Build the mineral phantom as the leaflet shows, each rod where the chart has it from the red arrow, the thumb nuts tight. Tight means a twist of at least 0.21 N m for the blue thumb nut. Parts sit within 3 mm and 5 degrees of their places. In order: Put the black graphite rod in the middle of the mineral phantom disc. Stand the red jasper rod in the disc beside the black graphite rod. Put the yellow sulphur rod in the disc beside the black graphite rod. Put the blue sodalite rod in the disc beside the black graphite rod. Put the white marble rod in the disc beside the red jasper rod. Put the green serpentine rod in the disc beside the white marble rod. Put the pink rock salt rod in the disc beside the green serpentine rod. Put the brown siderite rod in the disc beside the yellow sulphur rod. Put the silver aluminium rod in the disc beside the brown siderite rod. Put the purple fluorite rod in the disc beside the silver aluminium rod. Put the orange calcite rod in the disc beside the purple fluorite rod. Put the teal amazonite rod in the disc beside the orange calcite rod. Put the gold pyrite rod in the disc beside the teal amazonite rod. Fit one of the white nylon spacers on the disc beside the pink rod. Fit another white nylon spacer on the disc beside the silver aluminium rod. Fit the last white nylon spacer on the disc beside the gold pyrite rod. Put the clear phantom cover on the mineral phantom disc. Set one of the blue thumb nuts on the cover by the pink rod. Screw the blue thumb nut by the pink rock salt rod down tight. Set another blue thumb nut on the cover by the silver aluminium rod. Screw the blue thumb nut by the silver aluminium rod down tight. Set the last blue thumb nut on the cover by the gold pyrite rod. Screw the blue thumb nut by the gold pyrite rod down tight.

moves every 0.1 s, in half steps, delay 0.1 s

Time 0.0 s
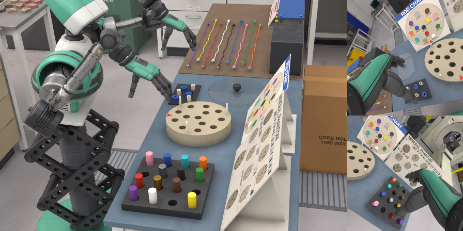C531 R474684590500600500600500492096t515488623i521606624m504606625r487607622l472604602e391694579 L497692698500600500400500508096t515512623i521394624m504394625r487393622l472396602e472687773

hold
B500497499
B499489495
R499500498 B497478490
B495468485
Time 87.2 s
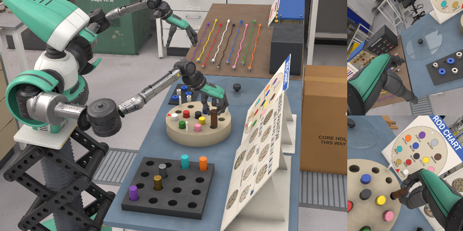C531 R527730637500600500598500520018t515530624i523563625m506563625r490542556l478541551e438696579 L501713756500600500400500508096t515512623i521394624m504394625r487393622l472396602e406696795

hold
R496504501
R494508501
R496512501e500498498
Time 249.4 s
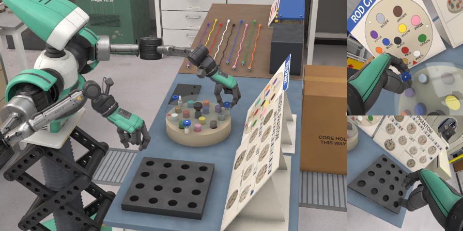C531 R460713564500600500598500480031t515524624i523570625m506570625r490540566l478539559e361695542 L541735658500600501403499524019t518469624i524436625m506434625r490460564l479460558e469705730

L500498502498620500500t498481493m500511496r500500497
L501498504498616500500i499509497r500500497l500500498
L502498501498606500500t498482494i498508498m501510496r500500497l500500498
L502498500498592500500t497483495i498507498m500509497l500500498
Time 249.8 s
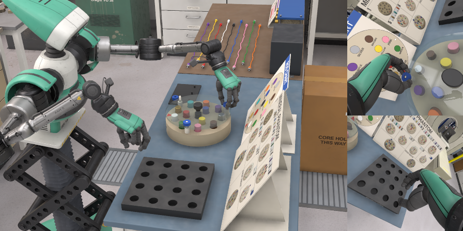C531 R460713564500600500598500480031t515524624i523570625m506570625r490540566l478539559e361695542 L540735658500600501450499587018t517469624i524438625m506435625r490460561l479461555e468707733

L502498500498582500500t497485495i499506498m500508497r500500498
L502498500498558500500t499493498i500503499m500503499r500499500
L501498498t500499500i501500500m500499500r500500501l500500501
L501498498500484500500t500501500i500499500
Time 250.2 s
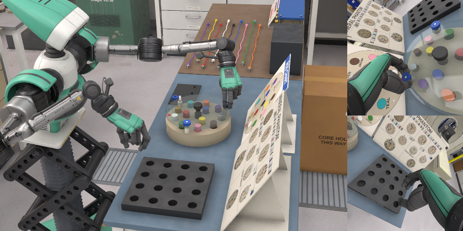C531 R460713564500600500598500480031t515524624i523570625m506570625r490540566l478539559e361695542 L541735658500600500495500600020t518471624i524437625m506435625r491460559l479461553e470702719

L502498500500448500500i500498500m500498500e499528568
L500500500498426500500t499500499i500497500m500497500
L498500500498412500500t499502499i500496500m500495500
L498500499498398500500t500503499i499496500m500497500e491520551
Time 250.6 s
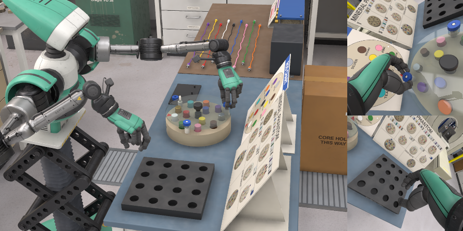C531 R460713564500600500598500480031t515524624i523570625m506570625r490540566l478539559e361695542 L541735658500600500461500592025t517473624i525434625m506432625r491460560l479461554e469705728

L497498497500388500500
L497498497500382500500t500502500r500500502l500500502
L500498498500380500500t499501501i500499500l500500503
L500500498500378500500t498502501m500501500r499500506l500501504
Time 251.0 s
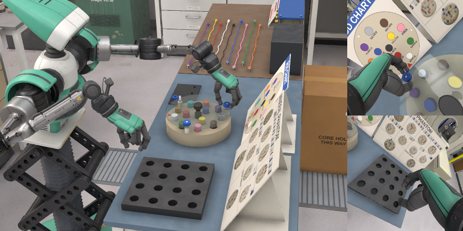C531 R460713564500600500598500480031t515524624i523570625m506570625r490540566l478539559e361695542 L541735658500600500408500539031t517476624i524431625m506430625r491460561l479461555e468707734

L500500500500378500500t498497501i500504500m500505500l500500504
L500498498502378500500t499495500
L498498499502406500500t499495500m500505500r500499501
L498498499502452501500t500495500i500504500m500504500
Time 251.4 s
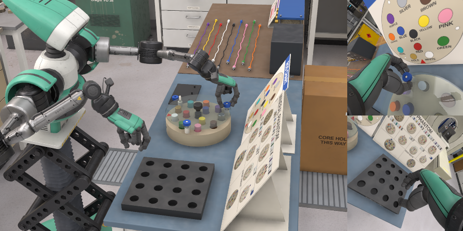C531 R460713564500600500598500480031t515524624i523570625m506570625r490540566l478539559e361695542 L541735658500600499409500459025t515474624i524434625m506434625r490460566l478461559e469705720

L499500502502486501500t500499500i500499500m500501500
Lt501489497i499505499m500506497r500500498l501500499
Lt502479493i498509497m500511495r500500497l501500497
L498500500500510500500t502477492i498511497m500512495
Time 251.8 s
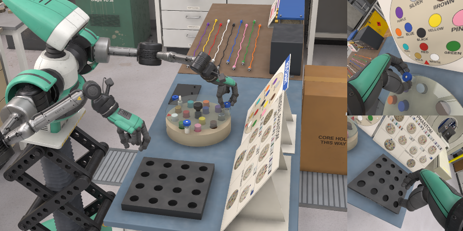C531 R460713564500600500598500480031t515524624i523570625m506570625r490540566l478539559e361695542 L541735658500600500414500448021t515471624i524435625m506435625r490460565l479461559e469704713

L498500500500550500500i499512497r500500497
L500500500500592502500r500500497l501500498e503514590
L500500500500616502500t501480494i499511497l501499498
L500500500498622500500t501481494i498510497r500500497l500500498
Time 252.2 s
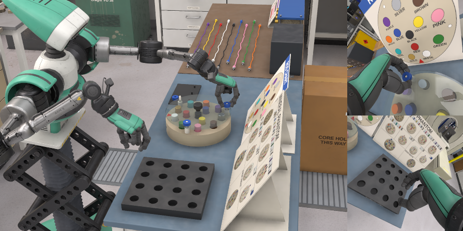C531 R460713564500600500598500480031t515524624i523570625m506570625r490540566l478539559e361695542 L541735658500600501401500487019t516470624i524436625m506436625r490460562l479460556e469705722

L498500500498622500500t501482494i498509497m499510497l500500498
L498500500498622500500t501483495i498508497m499509497r500499497l500500498
L498500499498620500500t501484495m500508497l500499498
L498498499498614500500t501485496i499508498r500499498l500499498
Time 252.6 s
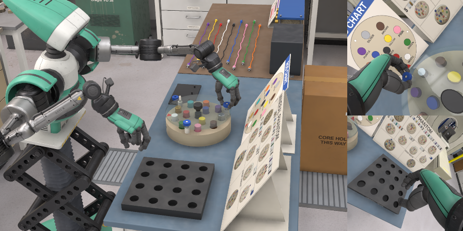C531 R460713564500600500598500480031t515524624i523570625m506570625r490540566l478539559e361695542 L541735658500600501424499565020t516470624i524436625m505436625r490459559l479460553e468709734

L498498499498600500500r500499498
L500498498498586500500l500499499
L500498498500576500500t500487496i499507498m500507497
L498500499500552500500t500494498i499502499m500503499
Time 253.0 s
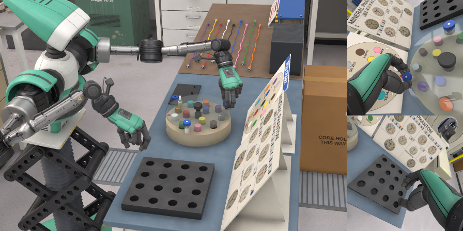C531 R460713564500600500598500480031t515524624i523570625m506570625r490540566l478539559e361695542 L541735658500600500480500598020t516471624i524436625m506436625r490458557l478459552e469706726

L498500499500522500500t500499500i500499500m500499500r500500501l500501501
L500500500500480500500t501500500i500498500m500498500
L500500500502446500500t500501500i500497500m500497500e495530573
L498502500500424500500i500497500m500497500
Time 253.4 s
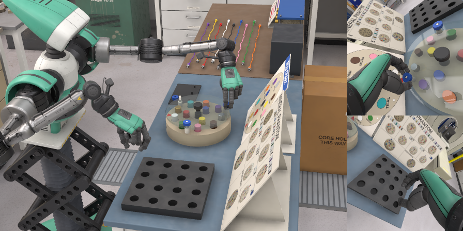C531 R460713564500600500598500480031t515524624i523570625m506570625r490540566l478539559e361695542 L541735658500600500486500599024t515474625i524435625m506435625r490458557l478459552e470703719

L498500499500408500500t500503499i500495500m500495500
L498502499500396500500r500500503l501501503
L500498498500386498500t500503500r500501504l501501504
L500500500500382498500l500501503
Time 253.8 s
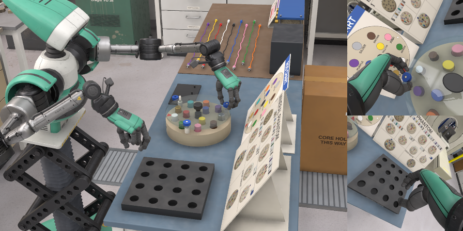C531 R460713564500600500598500480031t515524624i523570625m506570625r490540566l478539559e361695542 L541735658500600501429499571031t515476624i524430625m506430625r490459559l478460554e468708733

L502496500500380500500l500500502
L502496500500378500500t500499500m500501500r500501505l500500504
L502496500500378500500t500495500i500504500m500505500e509476414
L500500500502380500500
